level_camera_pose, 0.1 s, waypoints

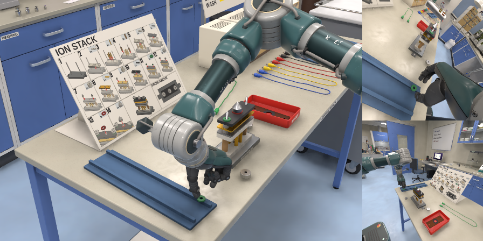R 49 577 708, 1 100 2, 63 -3 78, 32, tips 15 23 124, 24 70 125, 7 70 125, -9 40 66, -21 39 59. Base. Camera 636, 0 50 87, 100 0 0
R512644427501600502563497578032t500500500i500500500m500500500r500500500l500500500 B500500500

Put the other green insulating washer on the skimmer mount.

R512645427t500501500r499500500
